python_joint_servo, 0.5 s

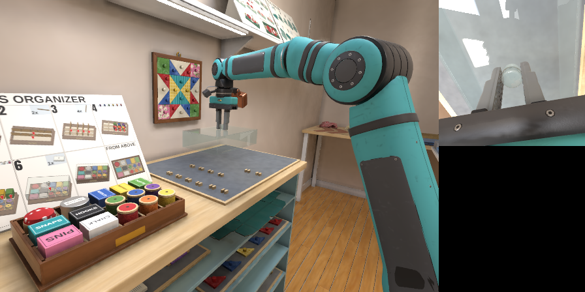R joints 45 19 72 0 89 67, 618 -558 1001, 0 0 -100, 93 -37 0, 25. Camera 365 355 1136, 27 -94 -22, -96 -28 4
arm.servo_j([0.786, 0.329, 1.249, -0.003, 1.557, 1.163])
arm.gripper.move(0.025)

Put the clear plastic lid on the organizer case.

arm.servo_j([0.682, 0.146, 1.466, -0.001, 1.527, 1.266])
arm.gripper.move(0.000)
